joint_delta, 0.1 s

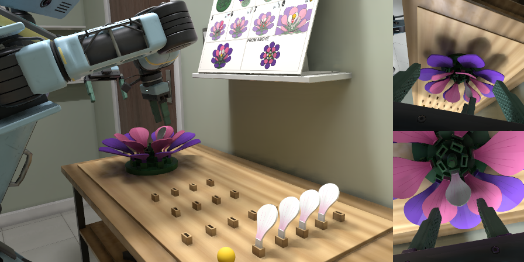R joints 135 16 -103 102 92 -77 85, 497 -16 159, 21 0 -98, 0 100 0, 55. L joints 106 64 -58 127 108 -85 -21, 401 203 225, 2 -44 -90, 100 8 -2, 110. Torso joints 379. Base. Camera 4 -1014 351, 52 83 -21, 84 -53 -4

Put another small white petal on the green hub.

R520540501520522495475500 L501498500500499499501500 B500500500
